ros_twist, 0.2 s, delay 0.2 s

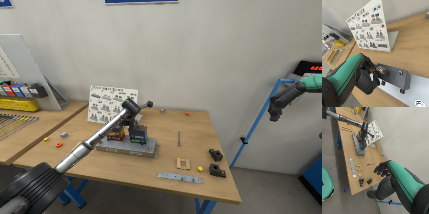R 269 -331 445, -1 0 -100, 87 50 -1, 62, tips 15 8 124, 21 85 125, 4 85 125, -13 85 122, -28 88 109. L 619 104 162, -1 0 -100, -86 -52 0, 0, tips 18 -36 105, 18 -57 108, 7 -44 69, -10 -40 61, -21 -39 55. Base. Camera 115 -10 601, 85 -10 -52, -11 -99 1

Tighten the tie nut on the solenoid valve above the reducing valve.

right_twist: {linear: {x: 0.000, y: 0.000, z: 0.000}, angular: {x: 0.00, y: 0.00, z: 0.00}}
right_gripper: {position: 0.062}
right_thumb: {thumb_x: 0.000, thumb_y: 0.000, thumb_z: 0.000}
right_index: {index_x: 0.000, index_y: 0.000, index_z: 0.000}
right_middle: {middle_x: 0.000, middle_y: 0.000, middle_z: 0.000}
right_ring: {ring_x: 0.000, ring_y: 0.000, ring_z: 0.000}
right_little: {little_x: 0.000, little_y: 0.000, little_z: 0.000}
left_twist: {linear: {x: 0.001, y: -0.004, z: 0.001}, angular: {x: -0.01, y: 0.00, z: -1.69}}
left_gripper: {position: 0.000}
left_thumb: {thumb_x: -0.002, thumb_y: 0.010, thumb_z: 0.005}
left_index: {index_x: -0.003, index_y: -0.012, index_z: 0.006}
left_middle: {middle_x: 0.000, middle_y: 0.000, middle_z: -0.010}
left_ring: {ring_x: 0.000, ring_y: -0.002, ring_z: -0.009}
left_little: {little_x: -0.002, little_y: -0.005, little_z: -0.005}
cmd_vel: {linear: {x: 0.000, y: 0.000}, angular: {z: 0.00}}
